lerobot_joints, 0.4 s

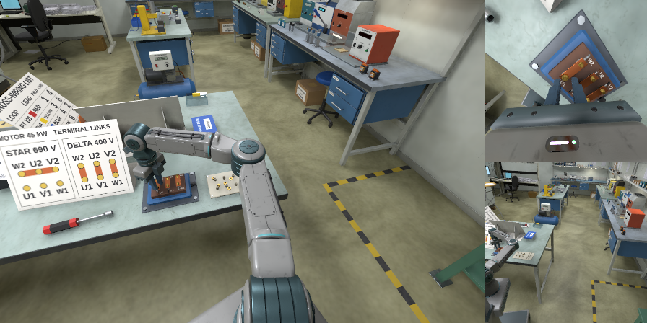R joints 30 86 93 82 -87 93 -166, 649 100 81, 0 0 -100, 62 -78 0, 21. Torso joints 555. Base. Camera -5 108 723, 63 -38 -68, -51 -86 0
{"j1.pos": 29.8, "j2.pos": 86.3, "j3.pos": 92.8, "j4.pos": 82.5, "j5.pos": -86.7, "j6.pos": 93.4, "j7.pos": -165.5, "grip.pos": 19, "t1.pos": 555.4, "forward.pos": 0.0, "left.pos": 0.0, "turn_left.pos": 0.0}

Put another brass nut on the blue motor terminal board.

{"j1.pos": 37.5, "j2.pos": 85.2, "j3.pos": 94.2, "j4.pos": 89.2, "j5.pos": -85.2, "j6.pos": 94.3, "j7.pos": -129.3, "grip.pos": 19, "t1.pos": 556.6, "forward.pos": 0.0, "left.pos": 0.0, "turn_left.pos": 0.0}
